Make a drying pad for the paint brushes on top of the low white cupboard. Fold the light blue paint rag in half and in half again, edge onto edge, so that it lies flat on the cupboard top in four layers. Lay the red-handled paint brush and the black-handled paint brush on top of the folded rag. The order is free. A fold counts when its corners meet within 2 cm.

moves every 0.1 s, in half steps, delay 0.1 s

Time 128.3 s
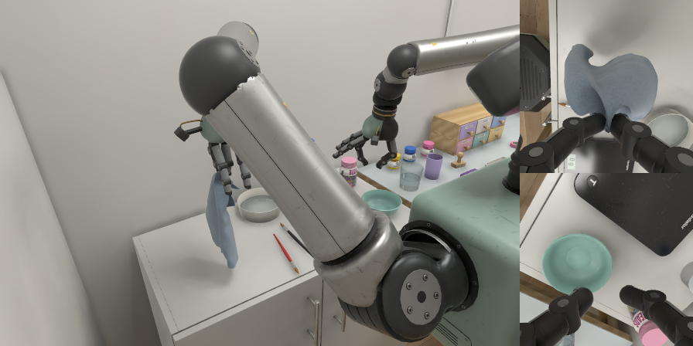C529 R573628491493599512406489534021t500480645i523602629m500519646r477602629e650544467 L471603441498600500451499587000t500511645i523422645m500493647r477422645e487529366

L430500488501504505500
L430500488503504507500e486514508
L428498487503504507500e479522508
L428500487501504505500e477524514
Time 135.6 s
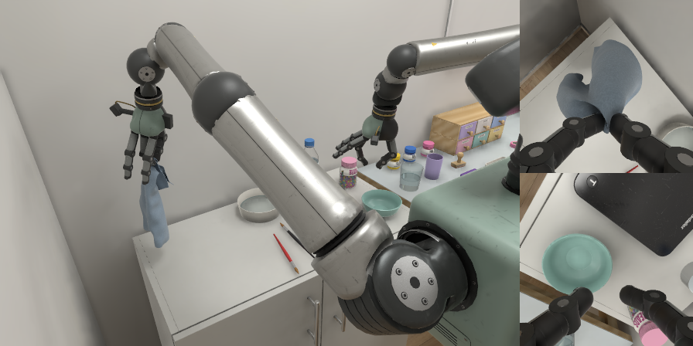C529 R573628491493599512406489534021t500480645i523602629m500519646r477602629e651544467 L430601458485598514531491595000t500510645i523422645m500493647r477422645e485546389

hold
hold
hold
hold
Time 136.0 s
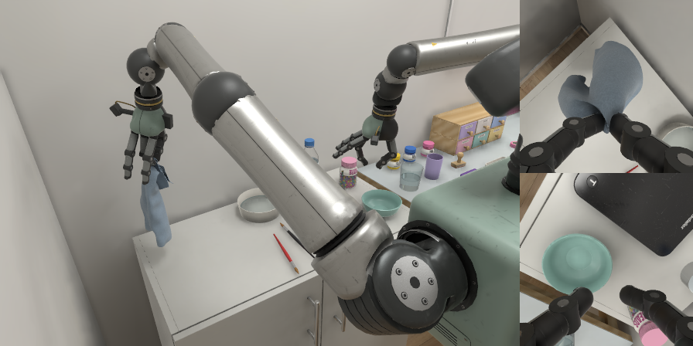C529 R573628491493599512406489534021t500480645i523602629m500519646r477602629e651544467 L430601458485598514531491595000t500510645i523422645m500493647r477422645e485546389

hold
hold
hold
hold
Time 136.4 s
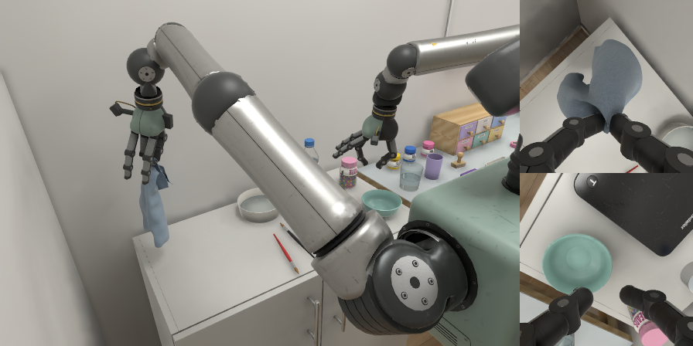C529 R573628491493599512406489534021t500480645i523602629m500519646r477602629e651544467 L430601458485598514531491595000t500510645i523422645m500493647r477422645e485546389

hold
hold
hold
hold
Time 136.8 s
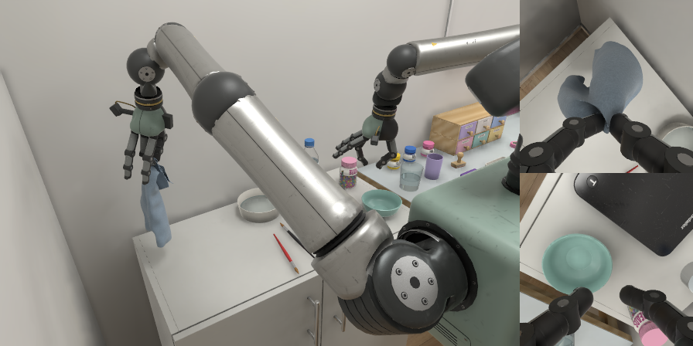C529 R573628491493599512406489534021t500480645i523602629m500519646r477602629e651544467 L430601458485598514531491595000t500510645i523422645m500493647r477422645e485546389

hold
hold
hold
hold
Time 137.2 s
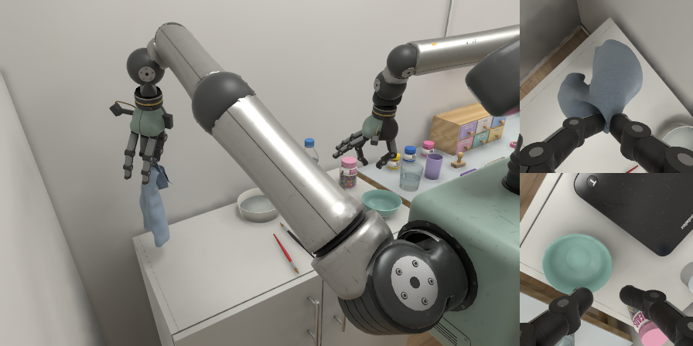C529 R573628491493599512406489534021t500480645i523602629m500519646r477602629e651544467 L430601459485598514531491595000t500510645i523422645m500493647r477422645e485546389

hold
hold
hold
hold
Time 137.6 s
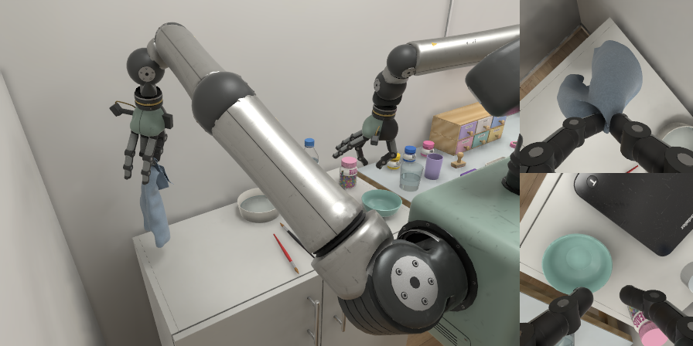C529 R573628491493599512406489534021t500480645i523602629m500519646r477602629e651544467 L430601459485598514531491595000t500510645i523422645m500493647r477422645e485546389

hold
hold
hold
hold
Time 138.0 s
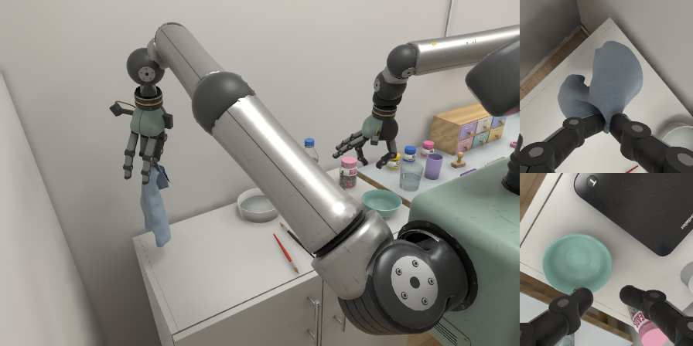C529 R573628491493599512406489534021t500480645i523602629m500519646r477602629e651544467 L430601459485598514531491595000t500510645i523422645m500493647r477422645e485546389

hold
hold
hold
L511506493
L523516488499500497500
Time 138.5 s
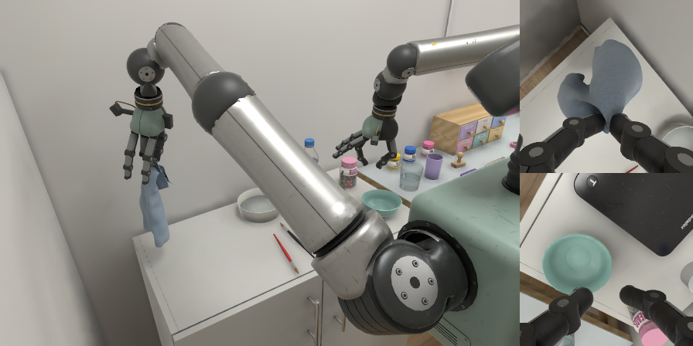C529 R573628491493599512406489534021t500480645i523602629m500519646r477602629e651544467 L430601459485598514531491595000t500510645i523422645m500493647r477422645e485546389

L533522485498500496500
L541528483498500496500e482492468
L546528481498500496500
L549526481498500496500
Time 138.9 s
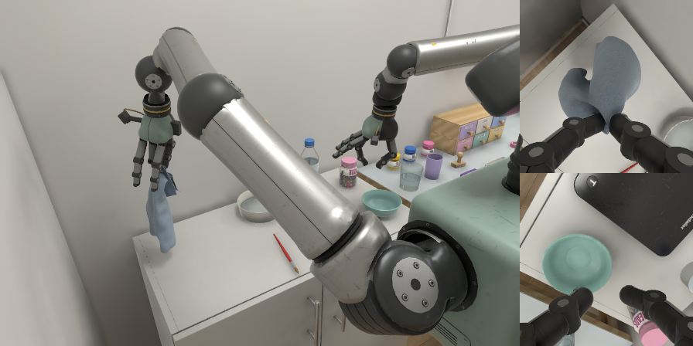C529 R573628491493599512406489534021t500480645i523602629m500519646r477602629e651544467 L436606456487598513531492595000t500510645i523422645m500493647r477422645e480544381

L551524482496500495500e493490477
L552526480496500495500e495490481
L552528480496500495500
L549528481496500495500
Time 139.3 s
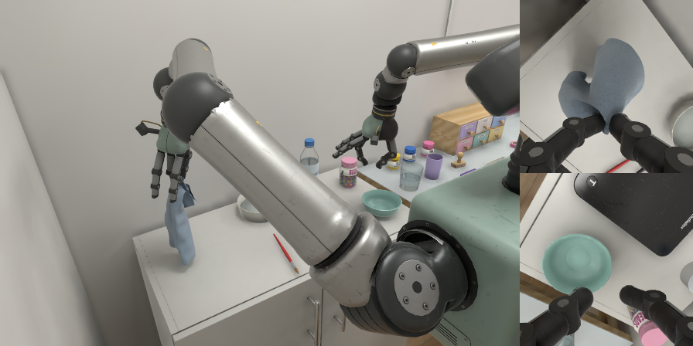C529 R573628491493599512406489534021t500480645i523602629m500519646r477602629e651544467 L446612452489599510530494595000t500510645i523422645m500493647r477422645e477542374

L546530481496500495500
L546532481496500495500
L546536481496500495500
L545536483
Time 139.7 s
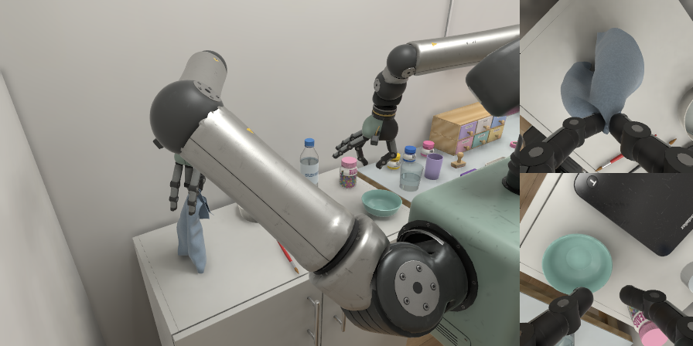C529 R573628491493599512406490534021t500480645i523602629m500519646r477602629e651544467 L457619448492599507530495595000t500510645i523422645m500493647r477422645e474543370

L545536483498500496500
L544536482496500495500
L542538485
L539540486498500496500
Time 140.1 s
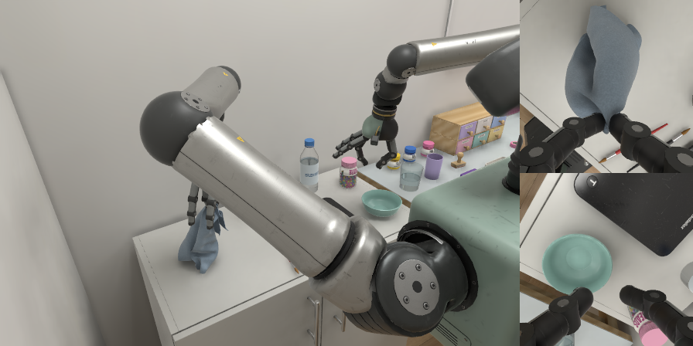C529 R573628491493599512406489534021t500480645i523602629m500519646r477602629e651544467 L466627445495600505530497595000t500510645i523422645m500493647r477422645e471546367

L540542484498500496500
L537542485498500496500
L537544485
L537544485497500498500e495514509
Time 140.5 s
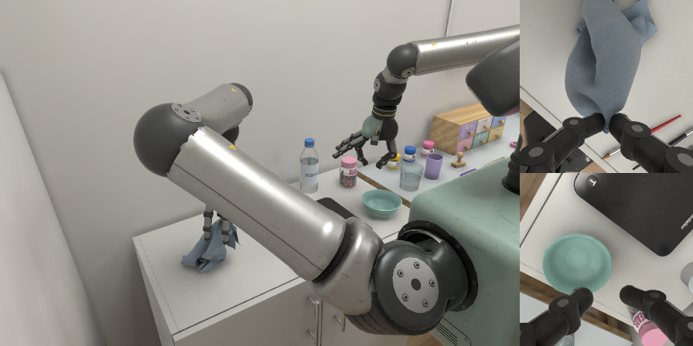C529 R573628491493599512406489534021t500480645i523602629m500519646r477602629e650544467 L474637442497600503530498595000t500510645i523422645m500493647r477422645e468550367

L536544487498500496500e497512512
L533544487498500496500e493520512
L529542487e487530513
L525538489
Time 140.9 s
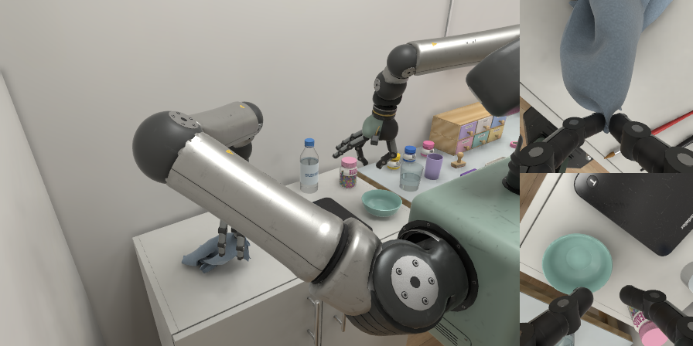C529 R573628491493599512406489534021t500480645i523602629m500519646r477602629e651544467 L482647439499600501530500596000t500510645i523422645m500493647r477422645e467553369

L519528492499500497500
L513520494
L509510496
hold
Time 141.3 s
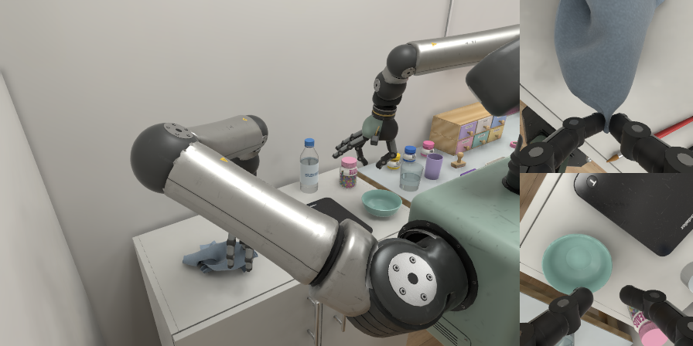C529 R573628491493599512406489534021t500480645i523602629m500519646r477602629e650544467 L486654437500600500530500595000t500510645i523422645m500493647r477422645e465558370

hold
hold
L501498498
hold
L498498499
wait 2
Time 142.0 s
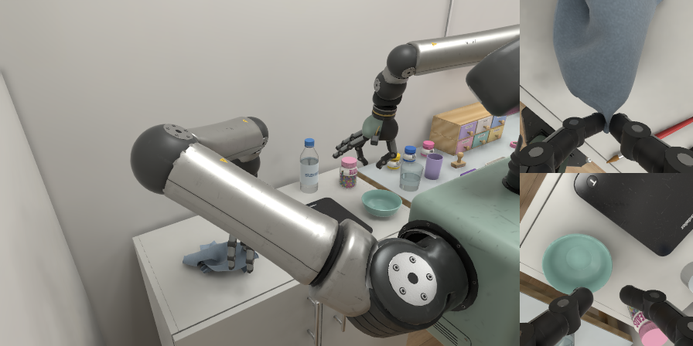C529 R573628491493599512406489534021t500480645i523602629m500519646r477602629e651544467 L486654437500600500530500595000t500510645i523422645m500493647r477422645e465558370

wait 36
L505494510499496502500
L510492522499492502500
L513490533500488500500
L512490538500486500500
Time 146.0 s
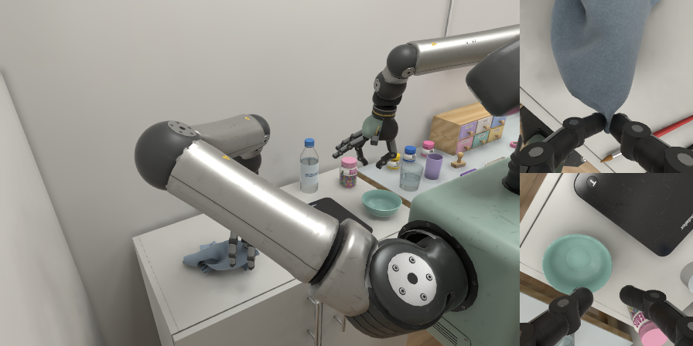C529 R573628491493599512406489534021t500480645i523602629m500519646r477602629e650544467 L486653440500600500527500596000t500510645i523422645m500493647r477422645e466557373

L512490542500484500500
L512490542500486500500
L509492543502486501500
L506496544502486501500
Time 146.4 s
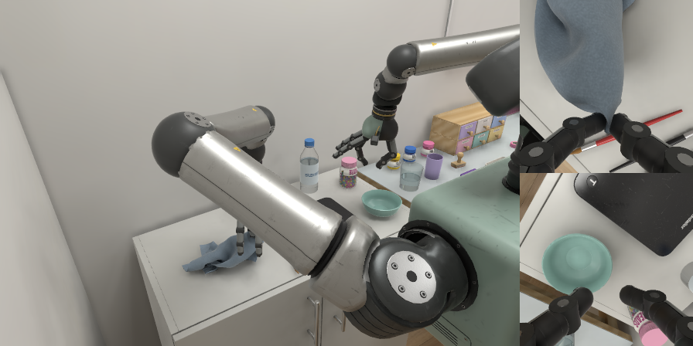C529 R573628491493599512406489534021t500480645i523602629m500519646r477602629e650544467 L489651449500600499516501599000t500510645i523422645m500493647r477422645e470557381

L504500544500488500500
L500504542501488498500
L501516533503490499500
L503526523502492501500
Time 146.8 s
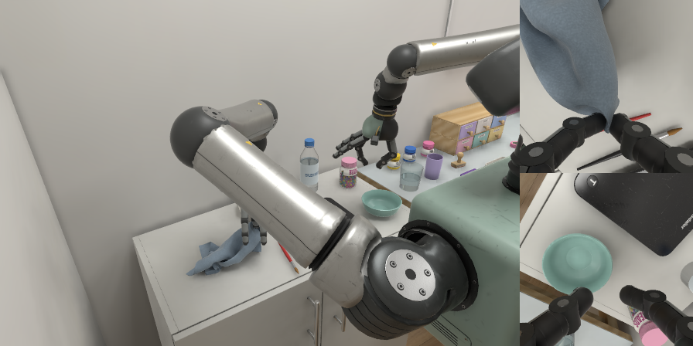C529 R573628491493599512406489534021t500480645i523602629m500519646r477602629e651544467 L490652459500600499506501600000t500510645i523422645m500493647r477422645e475559389

L503534502
L503534483500502500500
L503526467500508500500
L502512457502514501500
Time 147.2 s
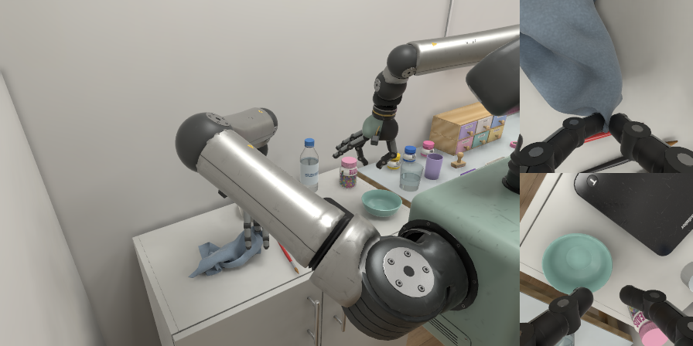C529 R573628491493599512406489534021t500480645i523602629m500519646r477602629e651544467 L490659461500600499504501600000t500510645i523422645m500493647r477422645e475563392

L501502452502516501500e482492468
L501500452500516500500e484492469
L501500452500514500500e484496469
L500502453500514500500e482498468
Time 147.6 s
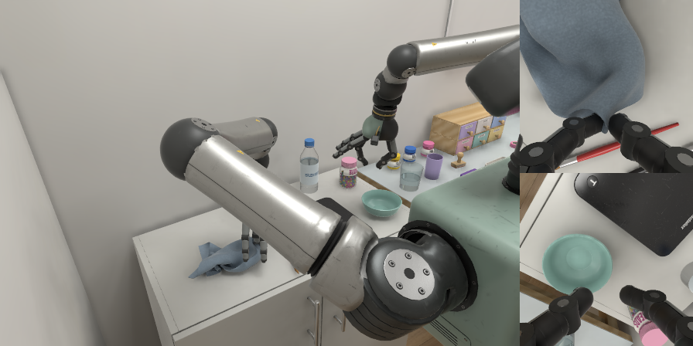C529 R573628491493599512406489534021t500480645i523602629m500519646r477602629e651544467 L490661451500600500515500599000t500510645i523422645m500493647r477422645e470562385

L500508453498516499500
L498512457498516499500
L497516463500514500500
L495518469500512500500
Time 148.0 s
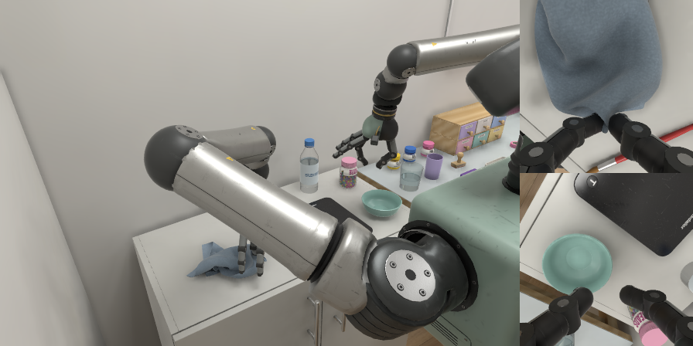C529 R573628491493599512406489534021t500480645i523602629m500519646r477602629e651544467 L490662442500600500526500597000t500510645i523422645m500493647r477422645e466562377

L496516476500508500500
L499510483500506500500
L499504490
hold
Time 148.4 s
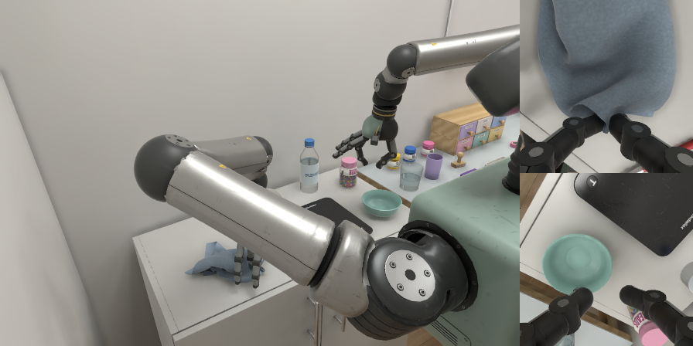C529 R573628491493599512406489534021t500480645i523602629m500519646r477602629e651544467 L489666436500600500533500594000t500510645i523422645m500493647r477422645e464564374

hold
hold
L503502499t500493496i500498499m500512494r500498499
L503506499t500503499i500488494m500499498r500489495
L501508498t500515500i500482490m500485500r500482490
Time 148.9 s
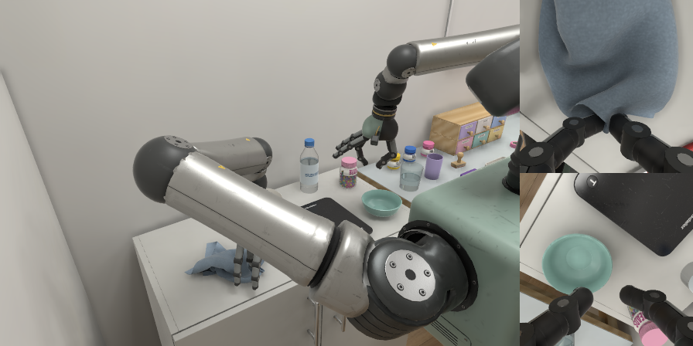C529 R573628491493599512406489534021t500480645i523602629m500519646r477602629e650544467 L489666436500600500533500594000t500510645i523422645m500493647r477422645e463564373

L501506498t500518500i500486492m500480500r500483489
Lt500517500i500488491m500481500r500485489
Lt500510500m500490500
L502496497i500493494
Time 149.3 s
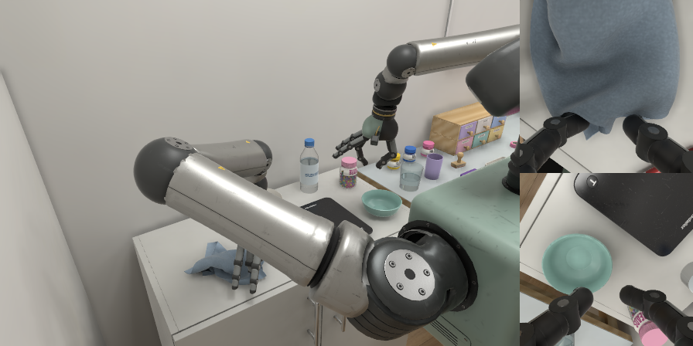C529 R573628491493599512406489534021t500480645i523602629m500519646r477602629e650544467 L489668436500600500533500594031t500525645i523405635m500476647r477403634e463565374

L502492497
L501478498
L501460498
L500436500i500499499
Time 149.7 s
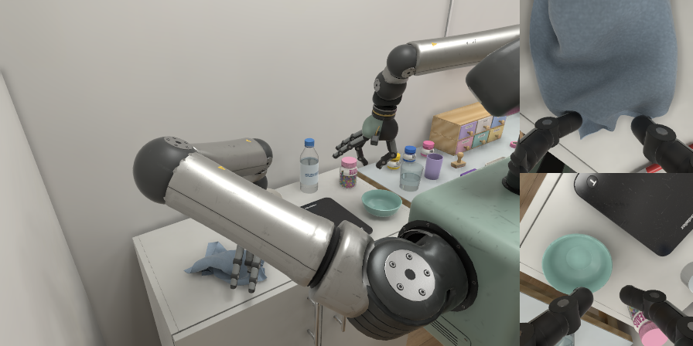C529 R573628491493599512406489534021t500480645i523602629m500519646r477602629e650544467 L489666436500600500533500594040t500530645i523398630m500473647r477397629e463564373

L496420500e514460485
L476416502e512460479
L449422504500496500500e510468480
L420450508500494500500
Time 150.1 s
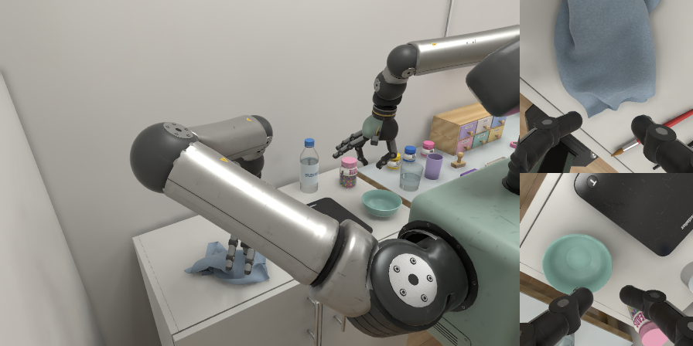C529 R573628491493599512406489534021t500480645i523602629m500519646r477602629e651544467 L487650436500600500533500594040t500530645i523397629m500473647r477397629e465556368

L401474510500494500500
L394488509499492502500
L393490510499492502500
L398490511499492502500
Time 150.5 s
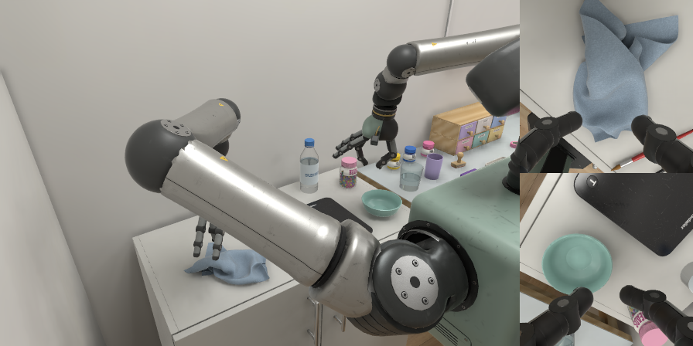C529 R573628491493599512406489534021t500480645i523602629m500519646r477602629e650544467 L466643439500600500528500596040t500530645i523397629m500473647r477397629e465555366

L396490510501492503500
L406490509501494503500
L420492508500494500500
L438492507
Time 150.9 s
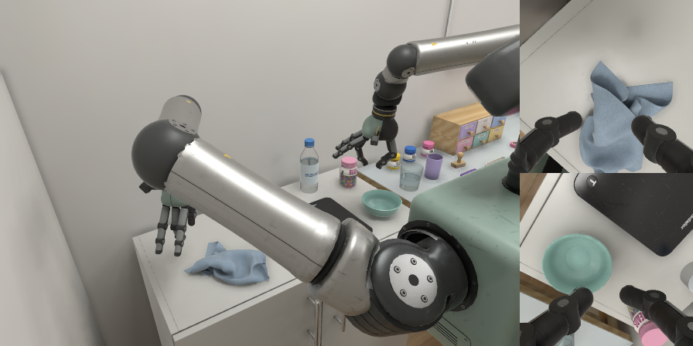C529 R573628491493599512406489534021t500480645i523602629m500519646r477602629e651544467 L445641441500600500523500597040t500530645i523397629m500473647r477397629e466556371

L456494504501496503500
L477496500
hold
hold
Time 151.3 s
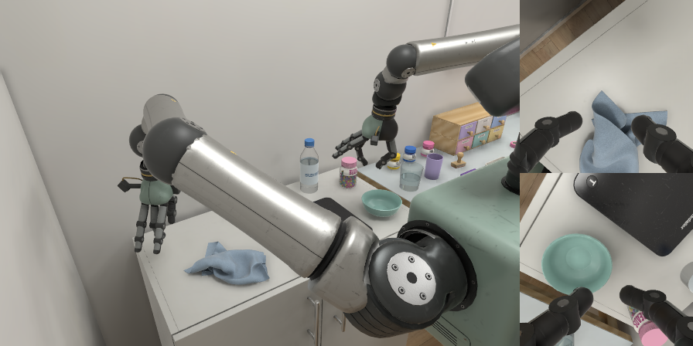C529 R573628491493599512406490534021t500480645i523602629m500519646r477602629e651544467 L434640442500600500520500598040t500530645i523397629m500473647r477397629e468558376

L503498499
L503500502t500498500m500502500
L517508510500496500500i500501501m500503499
L533516522500494500500t500494499i500504503m500508498r500502502
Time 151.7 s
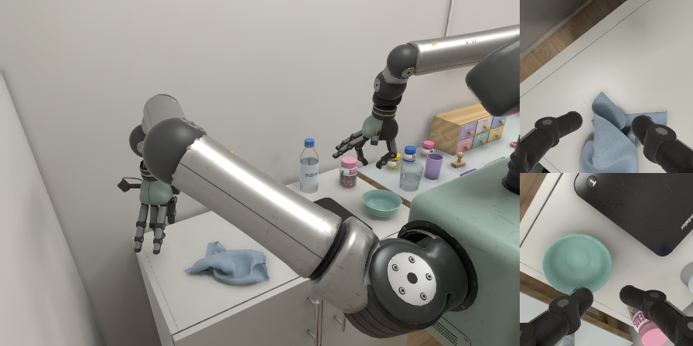C529 R573628491493599512406489534021t500480645i523602629m500519646r477602629e651544467 L434640443500600500520500598039t500530645i523397629m500473647r477397629e468558376

L547524535500490500500t500499500i500500501m500501500r500500499
L556532543500488500500i500499499m500498501e514512539
L558538544498488499500
L555540540500488500500r500498498
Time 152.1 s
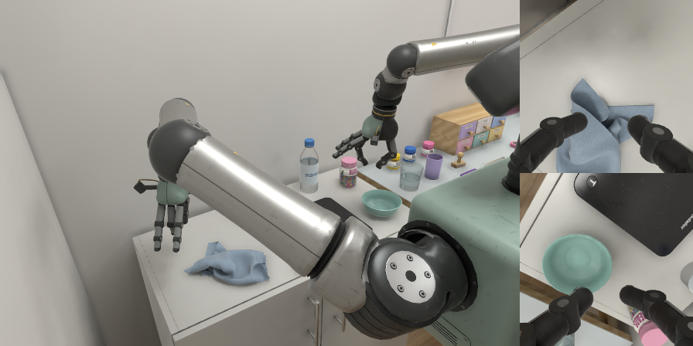C529 R573628491493599512406490534021t500480645i523602629m500519646r477602629e651544467 L443646450500600500513500599033t500527645i523399630m500476646r477400631e469560381

L543546533500488500500r500498498
L530548523500490500500
L518540516500494500500
L513530510500496500500r500498498
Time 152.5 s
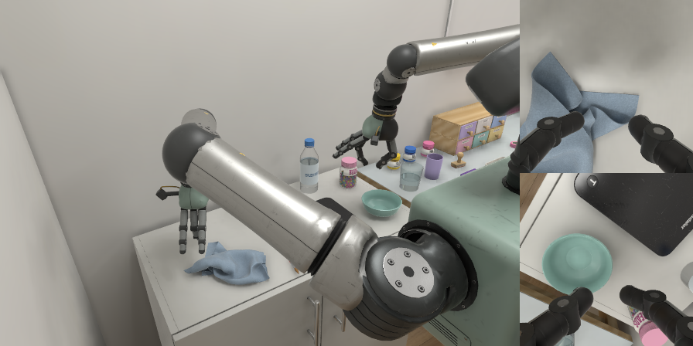C529 R573628491493599512406489534021t500480645i523602629m500519646r477602629e651544467 L452656457500600498504502600036t500527645i523398629m500474647r477402633e471565388

L509514505r500495496
hold
hold
hold
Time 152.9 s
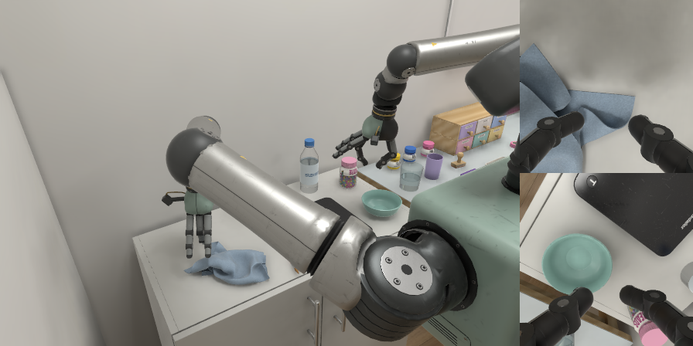C529 R573628491493599512406489534021t500480645i523602629m500519646r477602629e651544467 L453660459500600498502502600036t500527645i523398629m500474647r477401632e471568390

L502510497502506501500r500498498
L507520497502512501500
L508528498500518500500
L508532498500520500500r500498498
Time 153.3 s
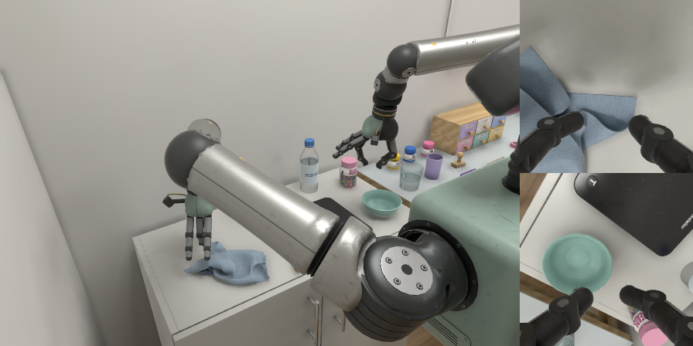C529 R573628491493599512406489534021t500480645i523602629m500519646r477602629e651544467 L454663459500600499507501600036t500527645i523398629m500474647r477399631e470569389

L508532498500518500500r500497497e498524508
L507526497500514500500e496528507
L504520498500508500500
L503516499
